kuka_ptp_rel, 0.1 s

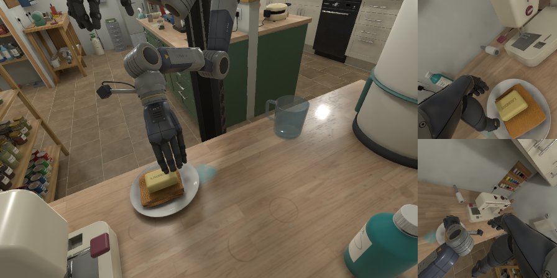R joints -65 82 40 78 -66 -98 0, 518 61 426, 0 0 -100, 100 0 0, 96, tips 15 -12 123, 21 106 124, 4 106 125, -13 107 122, -28 104 102. L joints -12 38 -4 70 -27 -84 51, 619 159 123, 1 0 -100, -79 -62 -1, 70, tips 15 -4 124, 21 -89 125, 4 -89 125, -12 -90 122, -27 -92 108. Torso joints 759. Camera 917 421 487, -70 -31 -65, -33 94 -10

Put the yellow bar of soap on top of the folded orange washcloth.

L: PTP_REL {A1 1.56, A2 -1.55, A3 0.55, A4 3.38, A5 0.56, A6 -0.77, A7 -2.56}
L: GRIP(70.6)
